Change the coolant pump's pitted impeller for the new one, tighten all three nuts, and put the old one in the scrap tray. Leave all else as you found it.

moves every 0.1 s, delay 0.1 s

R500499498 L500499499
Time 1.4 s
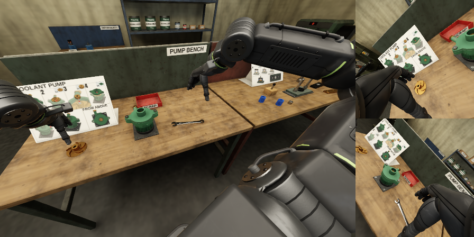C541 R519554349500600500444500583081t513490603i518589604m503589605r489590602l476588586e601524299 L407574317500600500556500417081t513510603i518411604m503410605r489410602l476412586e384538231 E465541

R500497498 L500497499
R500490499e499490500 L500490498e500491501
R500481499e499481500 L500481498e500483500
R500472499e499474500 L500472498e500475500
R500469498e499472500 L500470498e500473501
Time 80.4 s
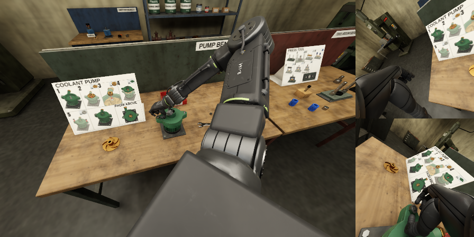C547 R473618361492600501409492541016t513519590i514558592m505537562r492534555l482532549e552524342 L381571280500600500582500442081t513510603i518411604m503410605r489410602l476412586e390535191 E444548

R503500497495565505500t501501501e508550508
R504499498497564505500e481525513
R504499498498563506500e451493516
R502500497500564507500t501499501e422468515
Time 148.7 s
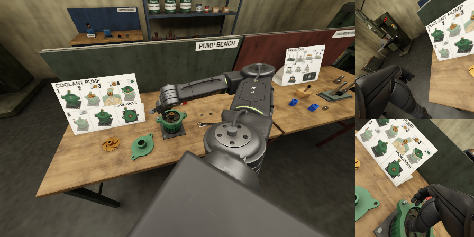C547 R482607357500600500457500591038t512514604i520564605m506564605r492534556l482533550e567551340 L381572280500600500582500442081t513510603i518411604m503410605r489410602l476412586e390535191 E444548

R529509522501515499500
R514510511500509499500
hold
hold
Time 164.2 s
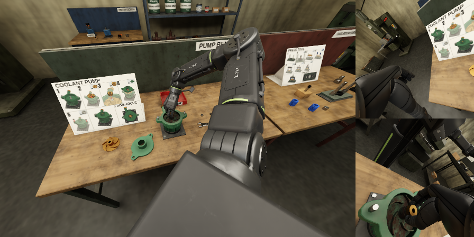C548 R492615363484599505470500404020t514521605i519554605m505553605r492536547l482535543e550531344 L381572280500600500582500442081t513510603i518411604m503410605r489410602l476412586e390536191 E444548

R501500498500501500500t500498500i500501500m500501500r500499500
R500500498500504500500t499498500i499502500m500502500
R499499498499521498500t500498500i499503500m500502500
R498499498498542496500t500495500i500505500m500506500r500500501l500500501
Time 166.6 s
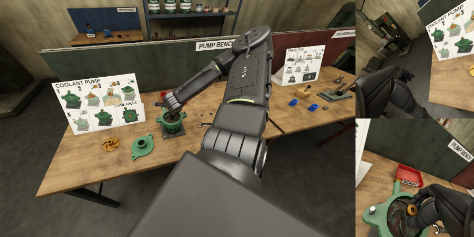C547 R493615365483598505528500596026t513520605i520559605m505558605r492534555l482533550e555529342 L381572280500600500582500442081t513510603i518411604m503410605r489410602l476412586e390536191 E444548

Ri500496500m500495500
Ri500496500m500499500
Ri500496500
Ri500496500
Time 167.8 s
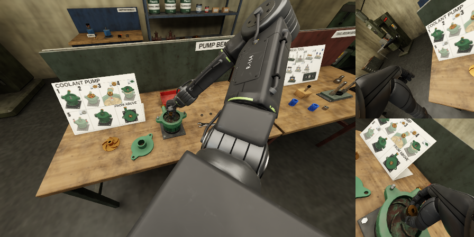C547 R491615365496600496430500571020t513520604i520552605m505552605r492534551l483533546e555514335 L381572280500600500582500442081t513510603i518411604m503410605r489410602l476412586e390536191 E444548

R500498497507434496500i499496499r500500498
R500498496507434498500r500500498l500500498
R500499496507434499500e502519510
R501499496507433501500
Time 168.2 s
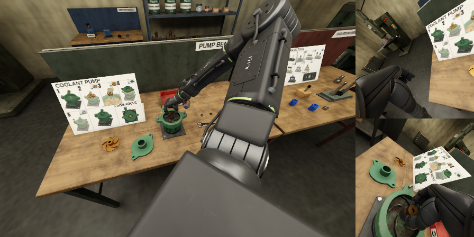C547 R491615364500600502401500511020t514521604i520553605m504552605r492533549l482533544e556515336 L381572280500600500582500442081t513510603i518411604m503410605r489410602l476412586e390536191 E444548

R501499497507434502500t499514496m501494498r500501499l500501499
R502499497506434503500
R502499497506434504500
R502499497505434506500
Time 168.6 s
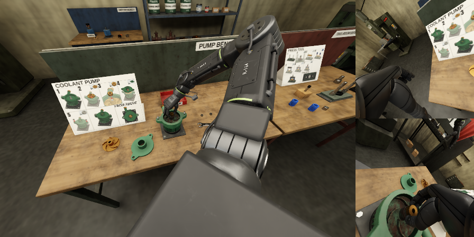C547 R492615363492599509429501430020t513521604i520553605m505553605r492534548l482534543e555527341 L381572280500600500582500442081t513510603i518411604m503410605r489410602l476412586e390536191 E444548

R502498498503444506500r499501499l500501500
R501498498501464504500
R500498498500483502500t499508498i500497499m500496498
Rt500501500i500499500m500499500r501499501l500499500
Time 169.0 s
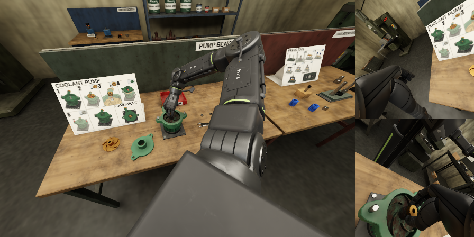C548 R492615363484599505470500404020t513521604i520553605m506553605r491535548l482535543e552532344 L381572280500600500582500442081t513510603i518411604m503410605r489410602l476412586e390536191 E444548

R500499498500500500500t500499500i500501500m500501500
Rt500499500i500502500m500502500
R500499498500512499500t500498500i500503500m500502500
R499499498499532497500t500498500i500503500m500503500e513490492
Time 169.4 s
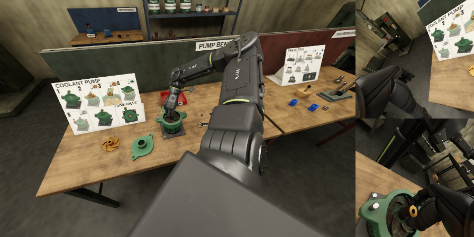C547 R492615363484599505472500404024t513518604i520555605m506554606r492534549l482534543e551533345 L381572280500600500582500442081t513510603i518411604m503410605r489410602l476412586e390536191 E444548

R498499498497551496500t500493500i500508501m500510500r500500502l500500501
R498498499496562495500t500494500i500508500r499500503l501499504
R499498499495566496500t500497500r499499503
R500498500494566496500t500501500i500503500r500499503
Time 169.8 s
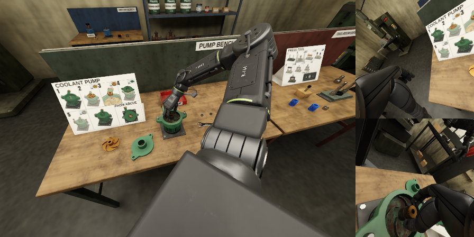C547 R491615363494599508418500442039t513512604i520563605m506564606r492534551l482533546e557525340 L381571280500600500582500442081t513510603i518411604m503410605r489410602l476412586e390536191 E444548

R501499501493567498500r500500502
R501499502493567499500r500500502l500500501
R502499501493567501500l500500501
R503499501493567502500r500500502l500500501
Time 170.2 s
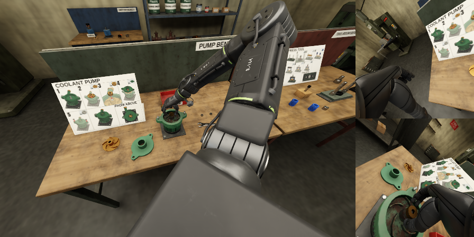C547 R491615364500600502400500507038t513514604i520564605m506565606r492533553l482533548e557518337 L381572280500600500582500442081t513510603i518411604m503410605r489410602l476412586e390536191 E444548

R503499500493567503500l500500502
R503499500494566504500
R503499499495566505500e494504505
R503500498497566506500
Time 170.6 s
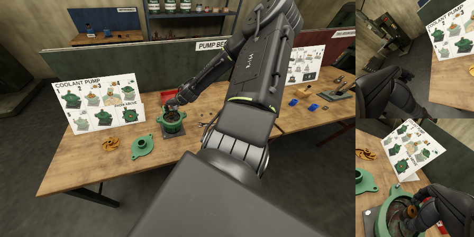C547 R492614365495600496435500576038t513514604i520564605m506565606r492533555l482533550e555513335 L381572280500600500582500442081t513510603i518411604m503410605r489410602l476412586e390536191 E444548

R503500497498566507500e496526516
R503500496499566507500e496537520
R503500496500556506500t499505500i500495500m500494500e495537519
R502500496500535503500
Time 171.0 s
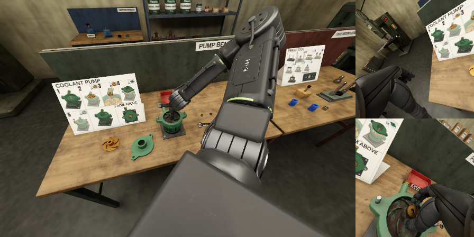C547 R492615365485599501507500600038t513514604i520564605m506564606r492533555l482533550e554520339 L381572280500600500582500442081t513510603i518411604m503410605r489410602l476412586e390536191 E444548

Ri500495500m500494500
Rt500504500i500494500m500494500
R500499499501499501500t500504500i500495500m500494500
Rt500504500i500494500m500494500
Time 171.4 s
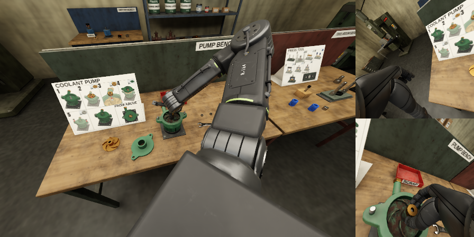C547 R493615365484599505528500596025t512520604i520557606m506556606r492533555l482533550e553526342 L381572280500600500582500442081t513510603i518411604m503410605r489410602l476412586e390536191 E444548

Rt500499500i500494500
R500499499500500500500t500501500i500499500m500498499
Rt501508499i499497499m499496498
Rt502514497i499496498m499494497r500500498l500500498
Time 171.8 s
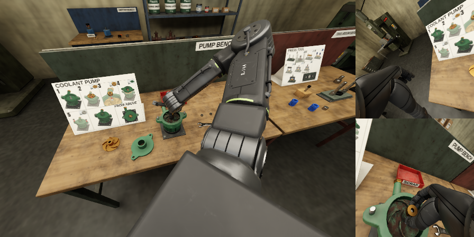C547 R493615365483598505527500596022t512519605i520554606m506554606r492533555l482533550e554526342 L381572280500600500582500442081t513510603i518411604m503410605r489410602l476412586e390536191 E444548

R500499498500497500500t502517495i499493497m499492496l501500498
R500499499500480498500m500492497r500500497
R499498500500459495500t501516496i499492498m500491497l501501498e503472487
R499498500501443493500r500500498l500500498
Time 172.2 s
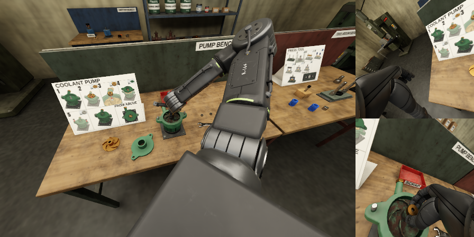C547 R492615365484599503515500599019t513522604i520553605m505553605r492533553l483533548e554525341 L381572280500600500582500442081t513510603i518411604m503410605r489410602l476412586e390536191 E444548

R498498500502436493500r500500498l500500498e500467483
R498498499503434493500
R498498498504434493500t502517495r500500498l500500498
R499499497505434494500
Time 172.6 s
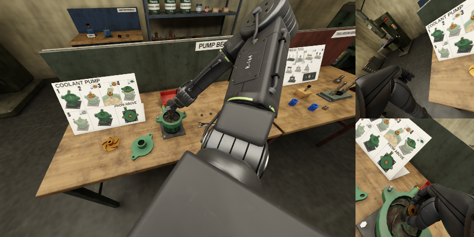C547 R491615365495600496437500578019t512521605i520552605m505552606r492533550l482533545e555513335 L381571280500600500582500442081t513510603i518411604m503410605r489410602l476412586e390536191 E444548

R499499497506434496500
R500499496507434497500m500493497r500501498l500501499
R500499496507433498500
R500499496507433500500e504525512
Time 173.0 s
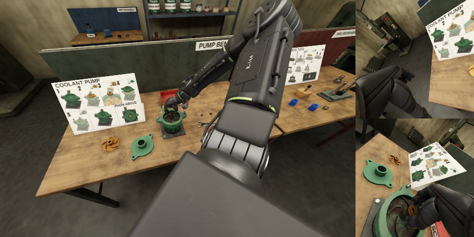C547 R491614364500600501402500520019t512521605i520552605m505552606r492534549l482533544e556514335 L381571280500600500582500442081t513510603i518411604m503410605r489410602l476412586e390536191 E444548

R500499497507434501500
R501499497507434503500r499501499l500501499
R501499497506434504500
R502499498505434505500
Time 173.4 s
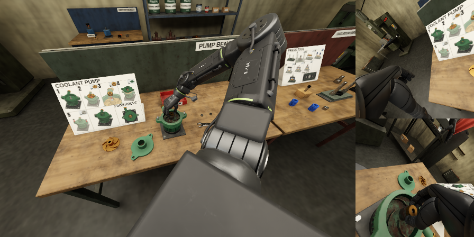C547 R491615363493599509422500437019t513520605i520552605m505552605r492535547l482535543e556526340 L381572280500600500582500442081t513510603i518411604m503410605r489410602l476412586e390536191 E444548

R502499498504437506500e481527516
R502499498502453505500
R501499498501474503500t499514497i499495499m500495498r500501500
Rt500505499i499498499m500498499
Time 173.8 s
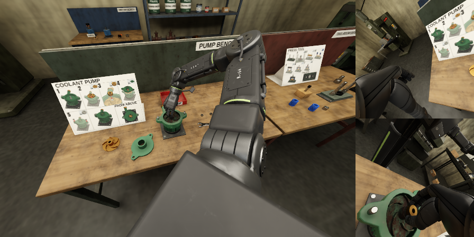C547 R492615363484599506469500405019t513521605i520553605m505552606r491535547l482535543e553532344 L381572280500600500582500442081t513510603i518411604m503410605r489410602l476412586e390536191 E444548

Rt500499500i500500499m500501500r500499500
R500499498500501500500t500499500i500501500r500499500
R500499498500505500500t500498500i500502500m500502500
R499499498499522498500t500498500i500503501m500502500
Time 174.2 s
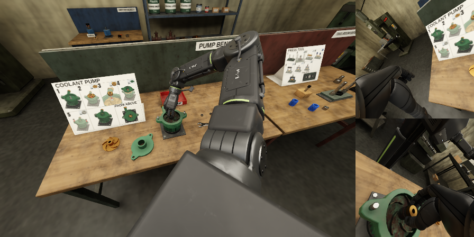C547 R492615363483599505472500404023t513519605i521554605m505554606r492534547l482535543e551532345 L381571280500600500582500442081t513510603i518411604m503410605r489410602l476412586e390536191 E444548

R499499498498542496500t500496500i500506500m500506500r500500501l500500501
R498498498496557495500t500493500i500509500m500510500r500499502l500499502
R498498499495564495500t500496500r500499505
R499498500494566496500t499499500r500500503l501499505
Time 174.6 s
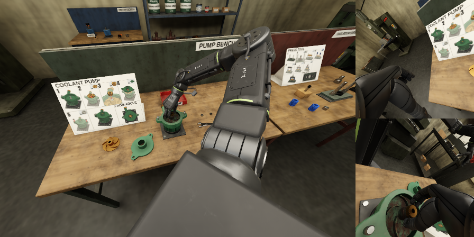C547 R491615363491599508431500427035t513514605i520561605m505561606r492534549l482534544e556530342 L381571280500600500582500442081t513510603i518411604m503410605r489410602l476412586e390536191 E444548

R500499501494567497500r500500502l500500503
R501499501493567499500r500500504l500500502
R502499501493567500500m501500499r500500503l500500501
R502499501493567501500r500501503l500500501
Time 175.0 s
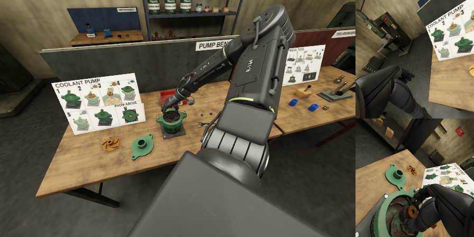C547 R491615364500600503400500497038t512514605i520564605m505565606r492533553l482534547e558519337 L381572280500600500582500442081t513510603i518411604m503410605r489410602l476412586e390536191 E444548

R503500501494567502500r500500502l500500501
R503500500494567504500r500500501l500500501
R504500499495566505500
R504499498496566506500e493507507
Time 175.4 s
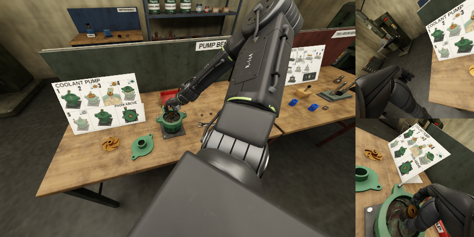C547 R492615365496600496428499569038t512514605i520564605m506564605r492534555l482534549e555513335 L381572280500600500582500442081t513510603i518411604m503410605r489410602l476412586e390536191 E444548

R504500497497566506500e492517513
R503500497498566507500l501500501e492526517
R503500496500564507500t500503499i499498500m500498500l501499501
R503499496500546504500t500506499i499495500m500496500
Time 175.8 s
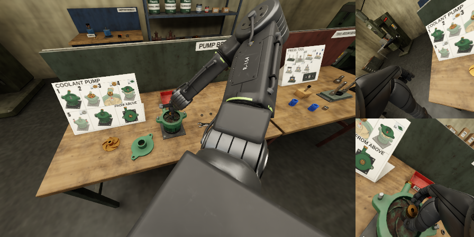C547 R493615365484599501507500600037t512514605i520564605m506564605r492534555l482533550e553520340 L381572280500600500582500442081t513510603i518411604m503410605r489410602l476412586e390536191 E444548

R502499496500525502500t500505500i500495500m500496500
R500499498500508501500t500504500i500495500m500496500
R499499498500500500500t500503500i500495500m500496500
Rt500504500i500495500m500496500
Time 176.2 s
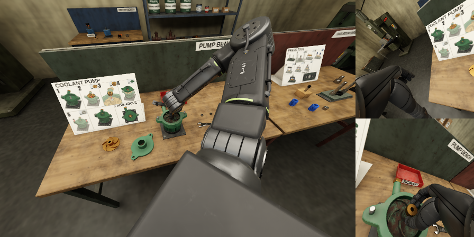C547 R493615365483598505528500596027t513519604i520558605m506560605r492534555l482533550e553524342 L381571280500600500582500442081t513510603i518411604m503410605r489410602l476412586e390536191 E444548

Ri500495500m500496500
Rt500499500i500499500m500496500
Rm500496500
Rt500502499i500498499m499500500
Rt501509499i499495499m499498499r500500499l500500499
R500499499500490499500t501512497i499493498m500496498r500500497l500500498e499492497
